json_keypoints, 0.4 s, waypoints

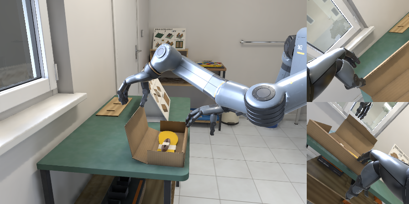R 471 -128 52, 35 -1 -93, 93 4 35, 96, tips 17 -13 122, 29 104 124, 6 107 125, -18 107 121. L 737 41 222, 16 -1 -99, -97 16 -16, 49, tips 17 -13 123, 27 -80 125, 6 -76 124, -15 -76 122. Base. Camera 546 909 489, 13 -95 -29, -99 -13 -1
{"right": {"points": [427.9, -126.1, 163.7, 416.3, -130.0, 31.0, 524.7, -125.6, 72.1], "thumb": [17.2, -13.3, 121.7], "index": [28.8, 103.5, 124.0], "middle": [5.6, 107.1, 124.5], "ring": [-18.0, 106.9, 120.9]}, "left": {"points": [718.3, 43.1, 340.5, 703.8, 46.9, 216.5, 770.9, 36.0, 227.5], "thumb": [16.7, -12.5, 123.5], "index": [26.5, -79.9, 124.9], "middle": [5.6, -76.0, 124.4], "ring": [-15.1, -75.8, 121.6]}, "base": [0.0, 0.0, 0.000]}

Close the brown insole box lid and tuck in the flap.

{"right": {"points": [434.9, -126.8, 146.5, 417.0, -131.9, 16.4, 519.8, -127.5, 46.2], "thumb": [17.3, -13.3, 121.7], "index": [27.8, 90.4, 126.9], "middle": [5.6, 92.4, 126.6], "ring": [-18.0, 107.1, 120.4]}, "left": {"points": [728.4, 42.5, 342.1, 694.0, 49.1, 217.7, 788.4, 33.6, 227.9], "thumb": [16.6, -0.6, 123.6], "index": [27.9, -92.6, 125.1], "middle": [5.6, -93.1, 124.4], "ring": [-17.1, -92.8, 120.6]}, "base": [-0.2, 0.0, -0.001]}
